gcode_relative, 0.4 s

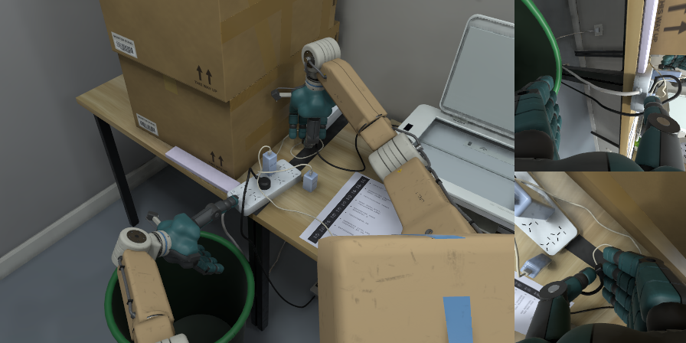R 600 -624 829, 7 -2 -100, 67 -74 6, 10, tips 0 -21 181, 43 15 184, 14 15 184, -14 15 184, -43 15 184. L 624 -264 711, -11 -85 -51, -6 -51 86, 156, tips 0 96 180, 43 -93 183, 14 -93 183, -14 -93 183, -43 -93 183. Camera 67 213 1632, 47 -54 -69, -76 -65 -1

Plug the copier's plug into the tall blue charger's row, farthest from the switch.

T1 G91 G1 X3.4 Y49.5 Z3.0 A0.6 B-0.8 C3.7 S0.0
T2 G91 G1 X0.3 Y0.0 Z-0.1
